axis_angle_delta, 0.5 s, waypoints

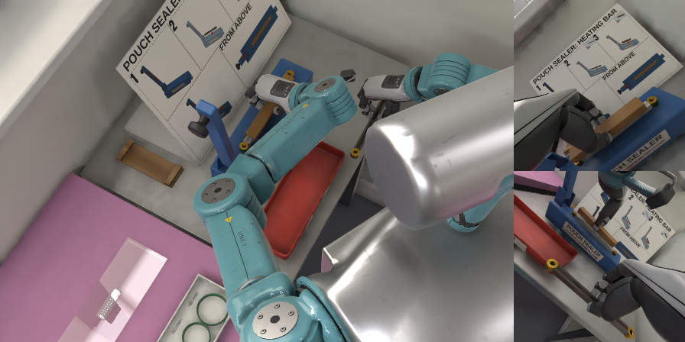R 406 -233 71, 0 0 -100, 89 46 0, 9, tips 15 34 124, 22 57 125, 4 58 125. L 525 -50 106, 20 2 -98, -87 -46 -18, 17, tips 15 -30 124, 21 -62 125, 5 -63 125. Base. Camera -54 350 1294, 36 -23 -91, -55 -84 -1

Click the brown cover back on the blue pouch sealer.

right position: 0.0 0.0 0.0; gripper: 0.0; thumb: 0.2 1.6 -0.6; index: -0.1 -1.0 -0.4; middle: 0.0 -0.5 -0.2
left position: 0.7 0.0 -1.5; rotation: -0.59 -0.19 0.78 0.4; gripper: 0.2; thumb: 0.3 -2.6 -1.0; index: -0.1 1.7 -0.7; middle: 0.0 0.9 -0.4
